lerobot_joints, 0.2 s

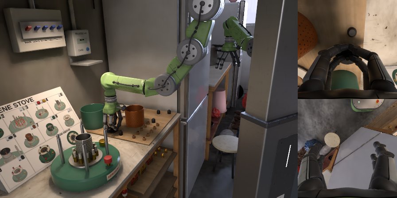R joints 14 -21 89 50 108 162 3, 466 -295 270, 0 0 -100, 0 100 0, 126, tips 18 -74 147, 18 74 147, -18 74 147, -18 -74 147. L joints 40 16 9 69 142 115 46, 430 493 34, 0 0 -100, -57 82 0, 0, tips 18 7 144, 18 -4 143, -18 -11 146, -18 12 146. Torso joints 795. Base. Camera -591 726 542, 87 -37 -33, -41 -91 -4
{"right_j1.pos": 14.3, "right_j2.pos": -21.1, "right_j3.pos": 88.5, "right_j4.pos": 50.1, "right_j5.pos": 107.7, "right_j6.pos": 161.8, "right_j7.pos": 3.4, "right_grip.pos": 100, "right_thumb_x.pos": 18.4, "right_thumb_y.pos": -73.8, "right_thumb_z.pos": 146.7, "right_index_x.pos": 18.4, "right_index_y.pos": 73.6, "right_index_z.pos": 146.7, "right_middle_x.pos": -18.4, "right_middle_y.pos": 73.6, "right_middle_z.pos": 146.7, "right_ring_x.pos": -18.4, "right_ring_y.pos": -73.7, "right_ring_z.pos": 146.7, "left_j1.pos": 40.4, "left_j2.pos": 15.9, "left_j3.pos": 8.9, "left_j4.pos": 69.0, "left_j5.pos": 142.0, "left_j6.pos": 114.8, "left_j7.pos": 46.2, "left_grip.pos": 0, "left_thumb_x.pos": 18.0, "left_thumb_y.pos": 6.7, "left_thumb_z.pos": 143.9, "left_index_x.pos": 18.4, "left_index_y.pos": -3.6, "left_index_z.pos": 142.8, "left_middle_x.pos": -18.4, "left_middle_y.pos": -10.7, "left_middle_z.pos": 146.3, "left_ring_x.pos": -18.4, "left_ring_y.pos": 12.4, "left_ring_z.pos": 146.1, "t1.pos": 795.5, "forward.pos": 0.0, "left.pos": 0.0, "turn_left.pos": 0.0}

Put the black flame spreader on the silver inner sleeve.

{"right_j1.pos": 14.4, "right_j2.pos": -21.1, "right_j3.pos": 88.5, "right_j4.pos": 50.1, "right_j5.pos": 107.8, "right_j6.pos": 161.8, "right_j7.pos": 3.4, "right_grip.pos": 100, "right_thumb_x.pos": 18.4, "right_thumb_y.pos": -73.8, "right_thumb_z.pos": 146.7, "right_index_x.pos": 18.4, "right_index_y.pos": 73.6, "right_index_z.pos": 146.7, "right_middle_x.pos": -18.4, "right_middle_y.pos": 73.6, "right_middle_z.pos": 146.7, "right_ring_x.pos": -18.4, "right_ring_y.pos": -73.6, "right_ring_z.pos": 146.7, "left_j1.pos": 40.4, "left_j2.pos": 14.9, "left_j3.pos": 10.8, "left_j4.pos": 70.7, "left_j5.pos": 139.9, "left_j6.pos": 118.7, "left_j7.pos": 44.0, "left_grip.pos": 0, "left_thumb_x.pos": 18.0, "left_thumb_y.pos": -5.8, "left_thumb_z.pos": 137.7, "left_index_x.pos": 18.4, "left_index_y.pos": 14.5, "left_index_z.pos": 132.7, "left_middle_x.pos": -18.4, "left_middle_y.pos": 17.2, "left_middle_z.pos": 130.3, "left_ring_x.pos": -18.4, "left_ring_y.pos": -15.5, "left_ring_z.pos": 131.1, "t1.pos": 795.5, "forward.pos": -0.1, "left.pos": 0.0, "turn_left.pos": 0.0}
